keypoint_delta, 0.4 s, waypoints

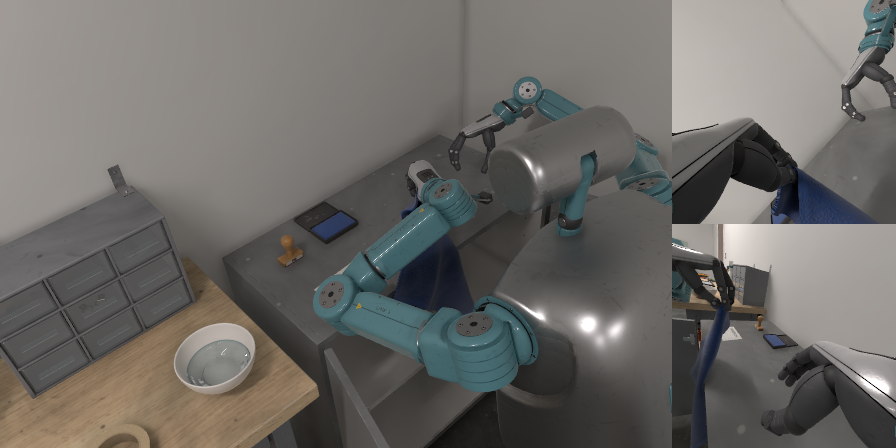R 242 815 1234, -21 88 -44, -97 -12 22, 48, tips 15 15 124, 21 78 126, 4 79 125. L 94 757 1070, -14 83 55, 32 56 -76, 0, tips 15 -39 125, 21 -50 126, 4 -47 125. Camera 1735, -7 61 79, 99 12 0

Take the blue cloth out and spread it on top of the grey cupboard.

R512514532446481471451470506t500499501i500500500m500500500 L472396577461482513460478509t505458476i496530483m501513492
